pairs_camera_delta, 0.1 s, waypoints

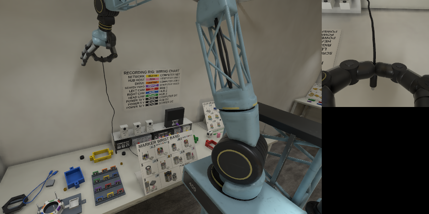R -326 -256 859, -33 68 66, -87 5 -49, 0, tips 0 -12 158, 30 94 176, 0 8 160, -30 95 176. Base. Camera 1636, 5 -92 -39

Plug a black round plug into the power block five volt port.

position x=+0 y=+0 z=+0 thumb thumb_x=+0 thumb_y=+9 thumb_z=-6 index index_x=+0 index_y=+2 index_z=-1 middle middle_x=+0 middle_y=-16 middle_z=-10 ring ring_x=+0 ring_y=+0 ring_z=+0 | base forward=-105 left=+0 turn_left=+0.2
